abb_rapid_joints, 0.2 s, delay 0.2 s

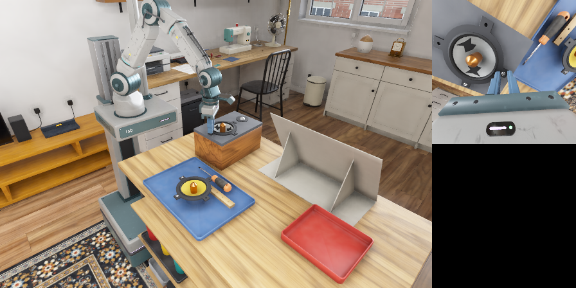R joints -29 29 -15 105 11 47 152, 530 174 165, 0 0 -100, 59 -81 0, 15. Torso joints 554. Base. Camera 1314 -454 718, -65 54 -53, 64 77 0
MoveAbsJ [-29.1,28.9,-14.6,105.0,11.0,47.3,152.5], vmax, fine, tool0;
g_MoveTo 15.0;
Set_torso [554.1];
Set_base [0.0,0.0,0.0];

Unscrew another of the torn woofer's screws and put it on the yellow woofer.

MoveAbsJ [-29.3,29.1,-14.7,105.1,11.1,46.9,153.1], vmax, fine, tool0;
